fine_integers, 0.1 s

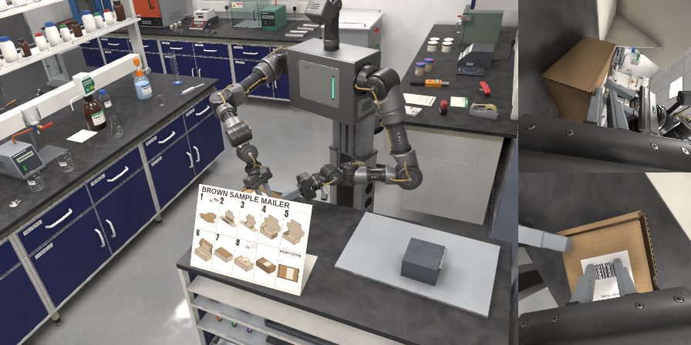R 519 52 974, -5 37 -93, 100 3 -4, 30. L 463 103 976, 89 -39 -23, 21 -9 97, 9. Base. Camera 1415 1117 1995, -53 -65 -54, -73 68 -9
51889,5210,97405,-19708,-20236,-3348,2986,46322,10255,97645,15696,10324,8097,881,0,0,0

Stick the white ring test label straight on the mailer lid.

52003,6110,97090,-19650,-20200,-3349,2989,46445,10218,97167,15813,10381,8020,1000,3,4,0
